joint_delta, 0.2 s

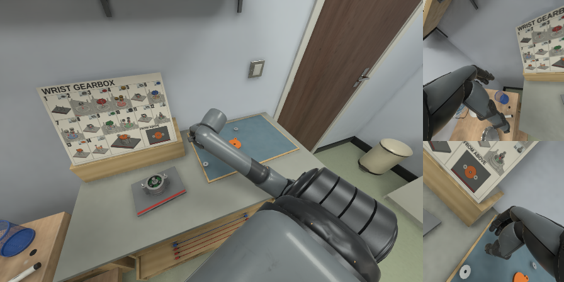R joints 3 34 -8 126 17 -85 32, 527 -298 112, 3 -1 -100, 99 -12 3, 29, tips 16 24 123, 26 70 124, 6 70 124, -13 40 66. L joints 89 87 -48 111 -96 103 -115, 480 218 432, 0 0 -100, -92 -40 0, 96, tips 17 13 122, 29 -106 123, 6 -107 125, -18 -107 121. Torso joints 725. Base. Head -38 45. Camera 114 -51 603, 55 -44 -71, -62 -78 0

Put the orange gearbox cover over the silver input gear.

R456525575487569546432499t500501500i500500500m500500500r500500500 L500500500500500501500500 B500500500
